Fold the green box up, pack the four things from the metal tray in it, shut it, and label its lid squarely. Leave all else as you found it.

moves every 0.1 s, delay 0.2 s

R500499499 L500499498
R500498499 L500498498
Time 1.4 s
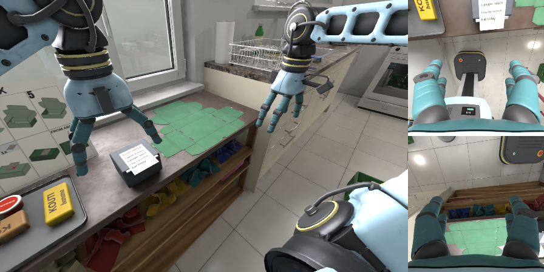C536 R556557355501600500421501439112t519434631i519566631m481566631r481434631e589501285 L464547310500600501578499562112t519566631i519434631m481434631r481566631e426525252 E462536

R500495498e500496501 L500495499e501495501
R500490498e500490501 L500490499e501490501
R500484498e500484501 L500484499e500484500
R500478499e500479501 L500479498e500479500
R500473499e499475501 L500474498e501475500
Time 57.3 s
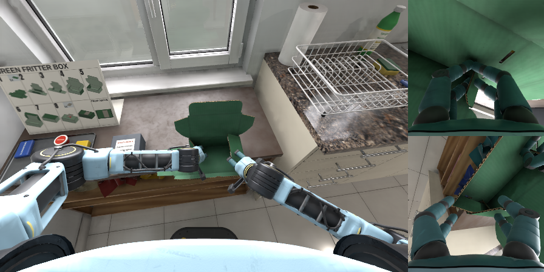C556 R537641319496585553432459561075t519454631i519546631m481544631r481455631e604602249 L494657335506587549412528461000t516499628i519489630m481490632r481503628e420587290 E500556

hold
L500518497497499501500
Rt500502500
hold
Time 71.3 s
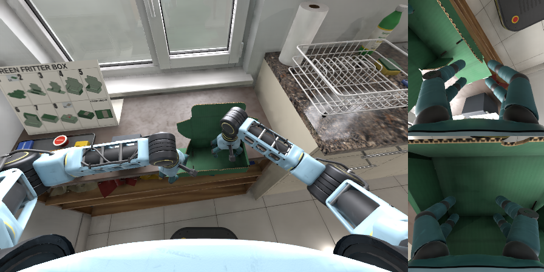C556 R524654336500600506400501493068t518458631i519542631m481542631r481458631e582598281 L476641310498599517455514412037t519527631i519474631m481474631r481526631e404583281 E500556

R501511499 L500516500
R501510499 L500509500
hold
Rt500501501i500501501
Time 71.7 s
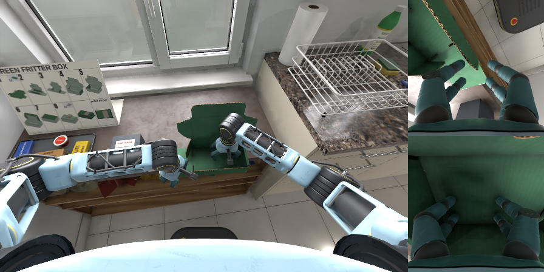C556 R524658337500600507400501493068t518457630i519541631m481542631r481458631e582599281 L476648311498599517456514411037t519527631i519474631m481473631r481526631e405585280 E500556

hold
Ri500502501
Rt500502501
hold
hold
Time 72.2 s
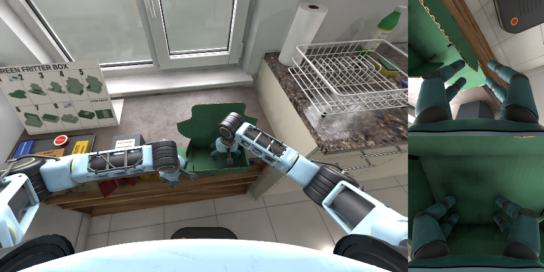C556 R524658337501600506400501493068t519457631i519541631m481542631r481458631e581599282 L476648311498599517456514411037t519527631i519474631m481473631r481526631e405585280 E500556

Rt500502501 L500500501
Ri500502502
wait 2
Ri500503501 L506505513500509502500t500496500i500503500m500503500r500497500
Rt500502501 L511509525499518503500t500495499i500508498m500507499r500492498
L515509534499529505500t500495500i500505500m500505500r500495500
L517504534499537507500t500495500i500505500m500505500r500495500
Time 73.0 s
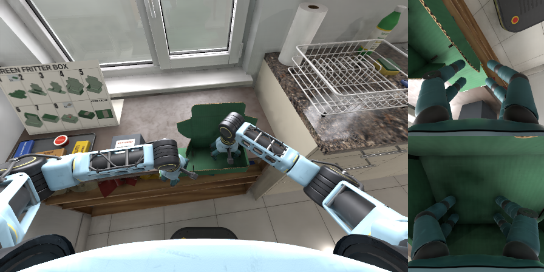C556 R524658337500600506400501493068t519458631i519541631m481542631r481458631e582599282 L477649315498599517448513415032t519524631i519476631m481475631r481524631e407585283 E500556

Rt500503501 L523501530500542507500t500501500i500504500m500504500r500496500e525489526
L528500525500543507500t500497499i500504499m500504499
L534500518500542507500t500490497i500514495m500514495r500486495
L537500510499540507500t500480493i500525488m500525488r500475488
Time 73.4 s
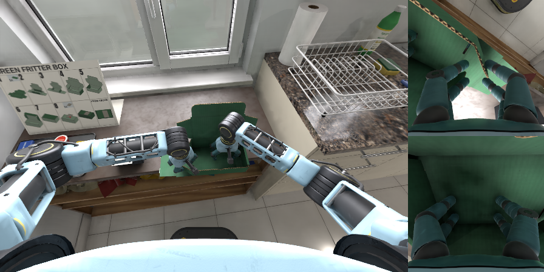C556 R524658337501600506400501493068t519458631i519542631m481542631r481458631e581599282 L483650325497599516419507442026t519523631i519481631m481480631r481519631e413583289 E500556

L540500501499533506500t500477490i500530483m500530483r500470483
L537497495500524504500t500486493i500518489m500519489r500481489
Ri500503500 L523477496501514501500t500505504i500486507m500489506r500511506
L504458499t500504502i500491505m500493504r500507504
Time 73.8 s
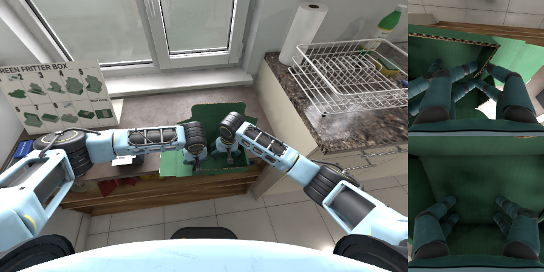C556 R524657337501600506400501493068t519458631i519542631m481542631r481458631e581599282 L497650327496599516401498486000t519513628i519497625m481495625r481505625e427581297 E500556

Rt499503500 L476457499502501496500t500499500i500498501m500498501r500501501
Ri500503501 L451473496504499493500t500496497i500506496m500504497r500496497e439483482
R500510498i500503501 L435488493505498490500t500498499i500501498m500500499r500500499e425484467
R498507498i500502501m500499500 L430498493506498489500t500502501i500494502m500495502r500506502
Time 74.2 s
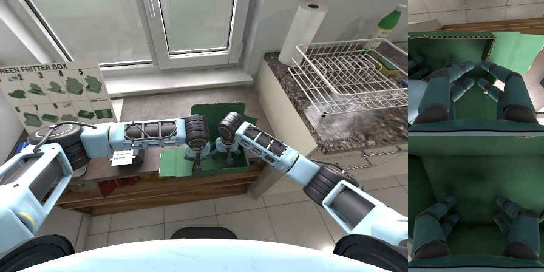C556 R524658337501600506400501493068t519459631i519543631m481542631r481458631e581599282 L492638327501598520400502492006t519514629i519492627m481491628r481509628e418576296 E500556

R493490496500500506500i500502501 L436512504508498490500t500504502i500490504m500492503r500509503
R485472494499500513500t500502500i500500501r500501500 L446525516510498492500t500504502i500491504m500492503r500508503
R475460491498499522500t501505500i500493500m500494500r500507500 L461534519509498494500t500503501i500493502m500494502r500506502
R466461487496499528500t501507500i500487499m500489500r500512500 L473537514507499496500
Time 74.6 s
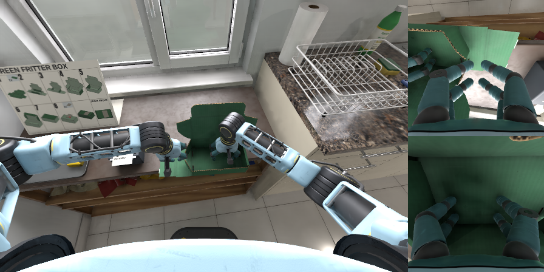C556 R523656336498600505400498493068t518459631i519544632m481542631r481458631e582599281 L474640326512596527401514491013t519516630i519487629m481486629r481514629e400573284 E500556

R455470485496498528500t500499500i500498499m500499500r500501500 L485534507i500497501
R445478487496499525500t500497500m500503500r500497500 L493529503503500500500
R438487489497499516500 L498523501r500501500
R438494491 L500517499
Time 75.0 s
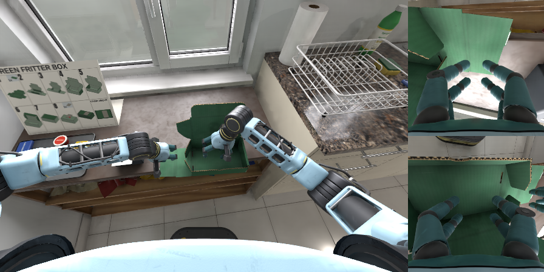C556 R507643331465594501406465493060t519462631i519538631m481537631r481463631e582601278 L464653332515593535402519492021t519519631i519481631m481482631r481518631e394575276 E500556

R455498494 L500510498
R476499497
Lt501504502
Lt501506503
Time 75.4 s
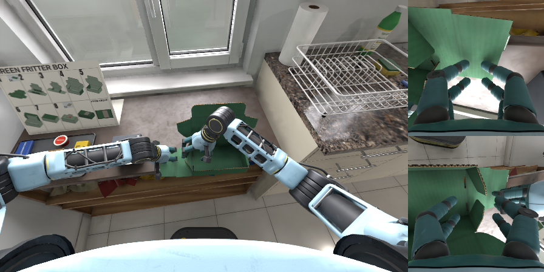C556 R490642329459591499409459493064t519460631i519540631m481540631r481461631e572602281 L464656332515592536402519492018t518515629i519481631m481482631r481519631e395576276 E500556

Lt501507504
Lt501507504
L502507499500499499500t502508504
hold
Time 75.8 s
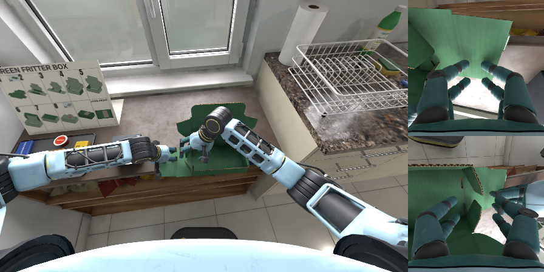C556 R490641329459591499409459493064t519460631i519540631m481540631r481460631e572602281 L464656332514592535402518492018t518516630i519481631m481482631r481519631e395576276 E500556

R501500499 Lt502509503
Lt502509503
Lt502510503
Lt502510504
Lt502510504
Lt502511504
hold
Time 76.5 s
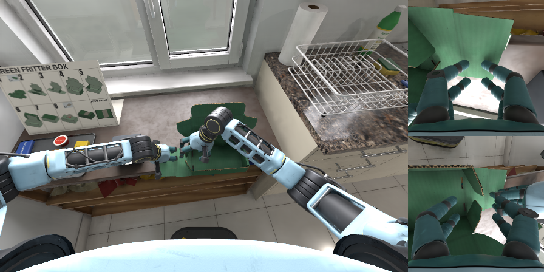C556 R490641329459591499409459493064t519460631i519540631m481540631r481460631e572602281 L464655333514593535402518492020t519517631i519481631m481482631r481519631e395576276 E500556

R499506499 Lt502511503
R497516499 L500509498t502512503
R496525499
R496529500
R502524500 Lt502512503
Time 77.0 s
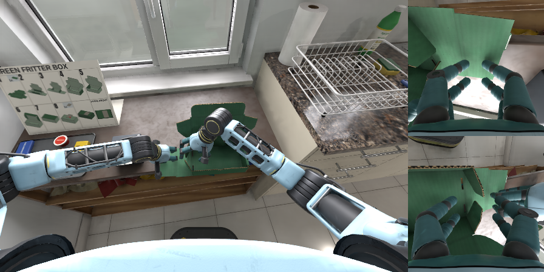C556 R489645329459591499409459493064t519460631i519540631m481540631r481460631e571603280 L464655333514593535402518492020t519517631i519481631m481482631r481519631e395576276 E500556

R512514501 Lt502513503
R521506502
R526502502
R523502502 Lt501514503
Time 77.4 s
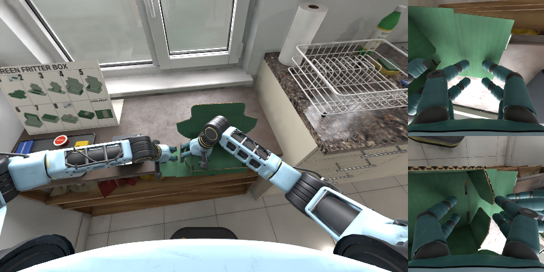C556 R490652329459591499409459493064t519460631i519540631m481540631r481460631e571604278 L464655332515592535402518492020t519517631i519481631m481482631r481519631e395576276 E500556

R515505501
R507508501
R503510501
R501509500m500499500 L497501487502500502500t502517503i500498500m500497501r500503501
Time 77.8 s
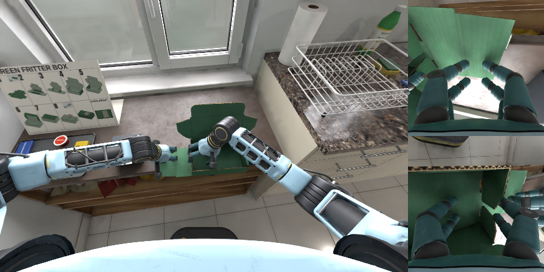C556 R497653330459591499409459493065t519460631i519541631m481541631r481460631e576604277 L464655333515592535402519492021t518518631i519481631m481482631r481519631e394576276 E500556

Ri500499500 L493486468506499506500
L489481446512499512500t502522501i500493500m500492500r500507500
Rt499495501i500498501r500497501 L489484430520498517500t501512499e489509476
L492501425528497517500t499503498i500488500m500488500r500511500e501526476
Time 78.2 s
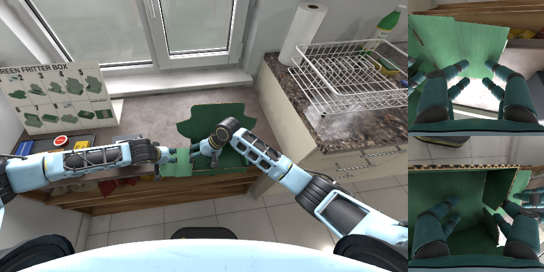C556 R498654330460592499409460493061t519463631i519541631m481541631r481462631e576604277 L463653326510592538401514492036t520532634i519480631m481480631r481521631e391576272 E500556

Rt499494501r500496501 L498521428535497512500t498496498r500509500
L503539444540498507500t499503499i500484500m500484500r500516500
Rt499493501i500499500 L507552467543499504500m500488500
Rr500496501 L508550493539501502500t500509500i500488500m500488500r500513500
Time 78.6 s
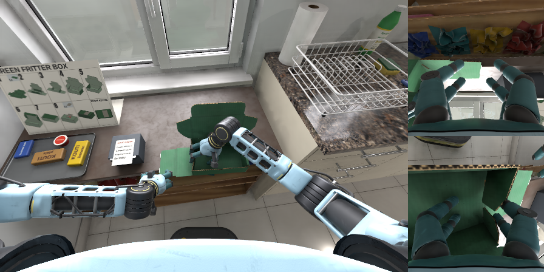C556 R498654330460592499408460493061t519463631i519540632m481540631r481462631e577604277 L459655303493575566400498491051t519537631i519469631m481469631r481531631e394587264 E500556

Rt499492501r500496500 L507537516530501501500t500507500i500491500m500491500r500509500e540534498
Rr500496500 L504522531520501500500t500508500i500490500m500490500r500510500
Rt499492500i500500499 L502513539513501500500
Rt499491500r500495500 L501508533508500500500
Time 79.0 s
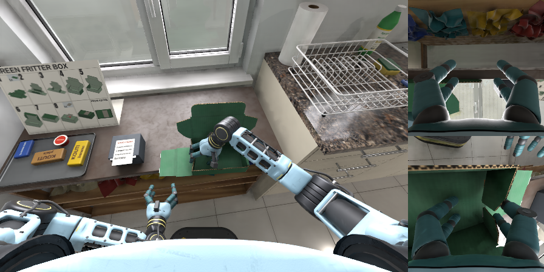C556 R498654330460592499408460493061t519462631i519540632m481540631r481461631e576604277 L461669302491540591400498491074t519546631i519455631m481455631r481545631e408601262 E500556

L500504520
Rt499491500 L500501508501500500500
Rt499491500
Rt499490500r500495500
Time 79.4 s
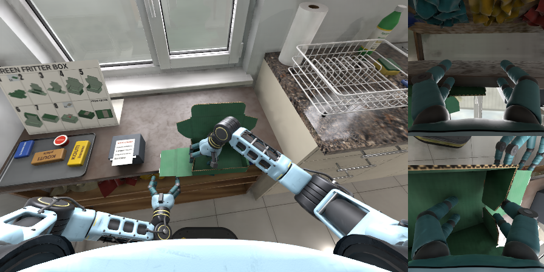C556 R498654330460592499408460493062t519462631i519540631m481540631r481460631e576604277 L461672312491531595400499491084t519550631i519450631m481450631r481550631e412602263 E500556

hold
L500499501t500503500i500497500m500497500r500503500
Rt499490500 L499492503499500500500
L499483506497500500500
Rt499489500 L499476505496500500500
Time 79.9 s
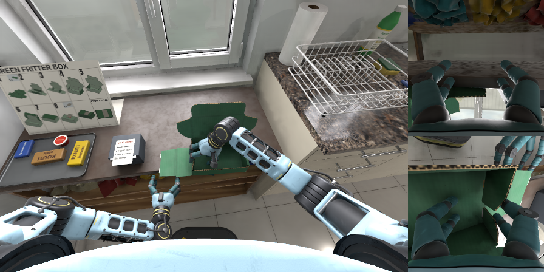C556 R498654330460592499408460493063t519461631i519540631m481540631r481460631e576604277 L461671313491531595400499491086t519551631i519449631m481449631r481552631e411602264 E500556

L501472503494500500500
L504471502492500500500e484484507
Rt499489500i500500501 L508471502490500499500e486484508
L512473502487500499500
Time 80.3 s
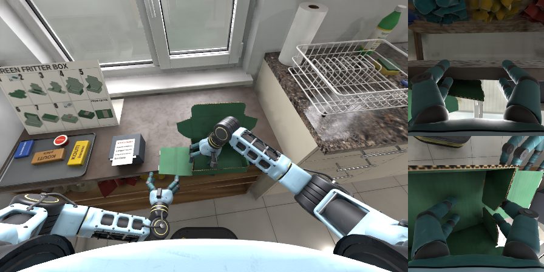C556 R498653330460592499408460493063t519461631i519540631m481540631r481460631e577604277 L461665314491536593400499491089t519553631i519447632m481446631r481553631e406598265 E500556

Rt499489500 L515475501484499498500
L519477501481499498500
Rt499488500i500499500 L522479501479500498500m500499499
L526483501478500498500
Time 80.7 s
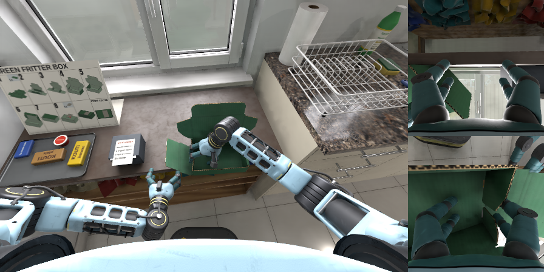C556 R498654330460592499408460493064t519461631i519541632m481540631r481459631e577604277 L465655314491552585400499491089t519553631i519447632m481448632r481553631e402592268 E500556

L526487501478500498500
L520493501484500499500
R501508500501500502500i500502500m500502500 L511496501493500499500t500497500i500503500m500500499r500496500
Ri500505500m500505500 L496502501503500500500t500495500i500507501m500506500r500492501
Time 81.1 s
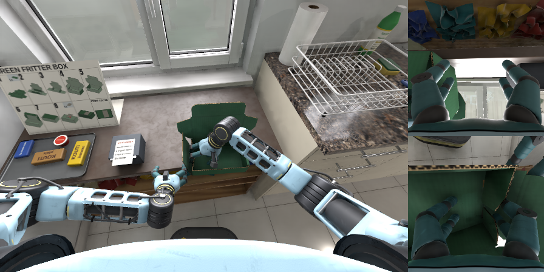C556 R498653330460592499409460493060t518461631i519537631m481537631r481459631e577604277 L472650314493571570400498491089t519553631i519447632m481451631r481553631e403591272 E500556

Ri500506500m500506500 L482506502510500500500t500489501i500517501m500515500r500482501
Rt500487500i500507500m500507500r500497500 L473509501512500501500t500480499i500530498m500528497r500470498e484492489
Rm500502500r500497500 L470508500510500501500t500478498i500532495m500530494r500468495
Ri500503500 L470506501507500501500t500479496i500529493m500524494r500472493
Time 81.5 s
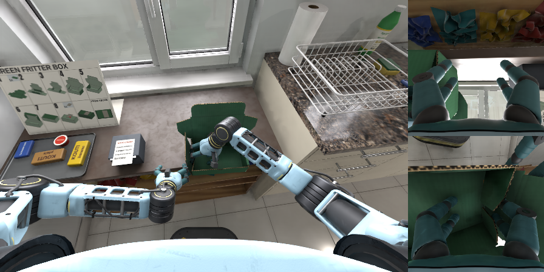C556 R498653330460591499409460493063t518461631i519540631m481540631r481459631e577604277 L470651314493569572400499491072t519545632i519457632m481461632r481543632e400590270 E500556

R500507499i500499500m500498500 L471504501505500501500t500509500i500485500m500479501r500515500
R497502499t499487500r500498500 L480503501i500477502m500470503
R492497498 Lm500474503
R486492498i500498500m500499500 L497500500m500489500
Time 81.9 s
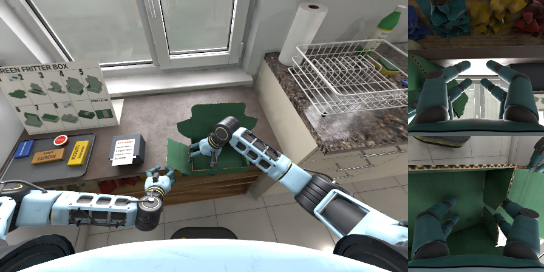C556 R498653330460592499409460493066t519460631i519542631m481541631r481459631e576604277 L460652314493562578400499492039t519532630i519476630m481476630r481524630e395586266 E500556

R483488498t500501500i500495500m500495500r500505500 Lm500497500
R488478498501500501500t500516499i500485499m500485499r500516499
R499470499501500498500t501524498i500477497m500477497r500525497 Lm500500501
R520473504503500487500t500501500i500504500m500505500r500497500 Lm500501500
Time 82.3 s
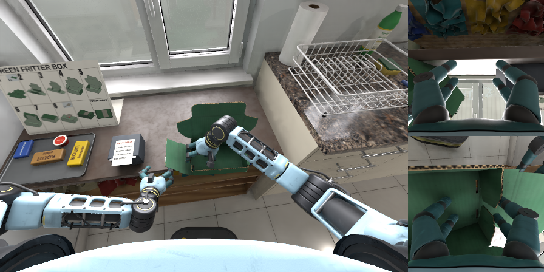C556 R493650329459591499409459493070t518453631i519539631m481538631r481459631e574603278 L458653314492562578400499492067t519542631i519459631m481458631r481541631e394585264 E500556

R540482510504500476500t500496500i500508500m500509500r500493500 Lm500501500
R555494514505501469500i500513501m500514501r500487501 L501500500
R562505514505501469500t500497500i500508500m500508500r500492500
R563523511504501477500t500497500i500506500m500506500r500494500
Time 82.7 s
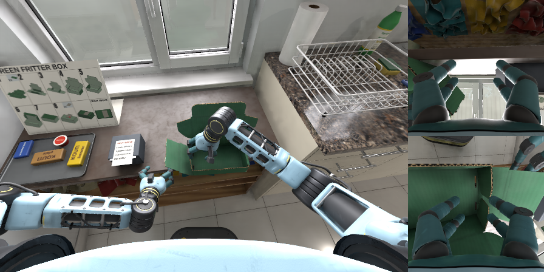C556 R501643331475597502403475492057t518461631i519535631m481535631r481465631e576599283 L458653314492562578400498491067t519542631i519458631m481458631r481542631e394585265 E500556

R559536508
R542532504501500494500
R522518501
hold
